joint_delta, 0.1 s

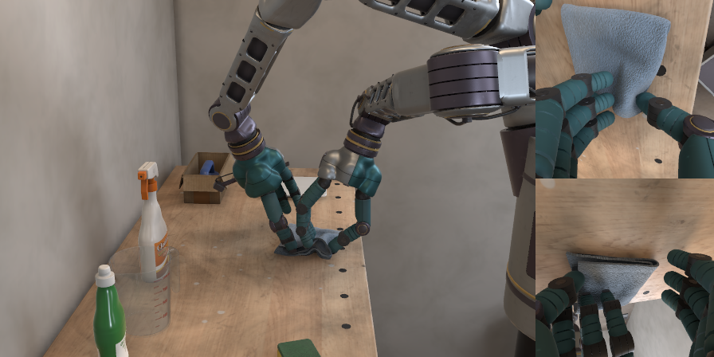R joints 9 62 -62 100 31 48 59, 308 -642 54, -44 8 -89, -59 -78 22, 130, tips 0 -80 232, 37 78 235, 0 77 235, -37 77 234. L joints -31 103 56 93 -115 75 82, 289 -532 46, 29 -20 -94, -57 75 -33, 34, tips 0 33 231, 37 -30 234, 0 -29 235, -37 -30 235. Torso joints 276. Camera 1315 472 699, -61 -72 -33, -76 65 0

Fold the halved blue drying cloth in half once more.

R503504502497501499502501t500500500i500500500m500500500r500500500 L498501498495504497499486t500491497i500504499m500505498r500505498 T504
